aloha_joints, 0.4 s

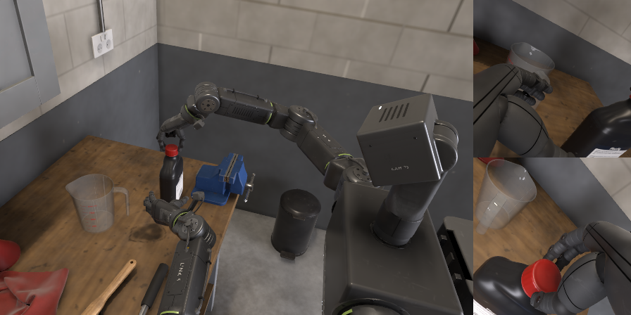R joints 90 62 -75 88 78 -70 18, 604 -346 229, 0 0 -100, 99 15 0, 31, tips 13 17 104, 20 62 105, 4 61 105, -8 34 53, -17 33 48. L joints 65 12 -79 99 5 -50 141, 548 -184 180, 20 -92 -35, -98 -21 0, 81, tips 12 8 103, 18 -87 105, 3 -88 105, -11 -88 102, -23 -86 87. Torso joints 765. Camera 270 478 823, 13 -81 -57, -97 -23 11
[1.126, 0.214, -1.374, 1.732, 0.093, -0.864, 2.457, 1.00, 0.012, 0.008, 0.103, 0.018, -0.087, 0.105, 0.003, -0.088, 0.105, -0.011, -0.088, 0.102, -0.023, -0.086, 0.087, 1.576, 1.081, -1.312, 1.540, 1.365, -1.217, 0.319, 0.39, 0.013, 0.017, 0.104, 0.020, 0.062, 0.105, 0.004, 0.061, 0.105, -0.008, 0.034, 0.053, -0.017, 0.033, 0.048, 0.765]

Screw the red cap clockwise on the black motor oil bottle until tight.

[1.125, 0.216, -1.374, 1.735, 0.092, -0.867, 2.457, 1.00, 0.012, 0.009, 0.103, 0.018, -0.087, 0.105, 0.003, -0.088, 0.105, -0.011, -0.088, 0.102, -0.024, -0.086, 0.087, 1.600, 1.045, -1.319, 1.464, 1.276, -1.256, 0.447, 0.20, 0.016, 0.050, 0.092, 0.018, 0.042, 0.100, 0.005, 0.045, 0.099, -0.008, 0.034, 0.050, -0.017, 0.033, 0.046, 0.765]
